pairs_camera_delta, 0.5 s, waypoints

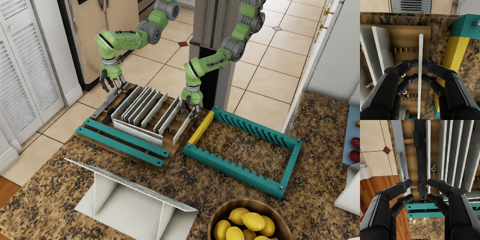R -302 -140 1397, -3 69 72, 88 36 -30, 29, tips 18 -23 147, 18 23 147, -18 23 147, -18 -22 146. L 50 -33 1420, -3 69 72, 90 33 -28, 3, tips 18 10 147, 18 -9 148, -18 -10 148, -18 10 147. Base. Camera 1053, 3 -69 -72

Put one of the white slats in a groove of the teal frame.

R: position x=+0 y=+0 z=+0 index index_x=+0 index_y=+0 index_z=+0 middle middle_x=+0 middle_y=+0 middle_z=+0 ring ring_x=+0 ring_y=+0 ring_z=+0 | L: position x=+1 y=-11 z=-10 grip=-3 thumb thumb_x=+0 thumb_y=-13 thumb_z=-7 index index_x=+0 index_y=+19 index_z=-11 middle middle_x=+0 middle_y=+20 middle_z=-11 ring ring_x=+0 ring_y=-21 ring_z=-11 | base forward=+0 left=+0 turn_left=+0.0
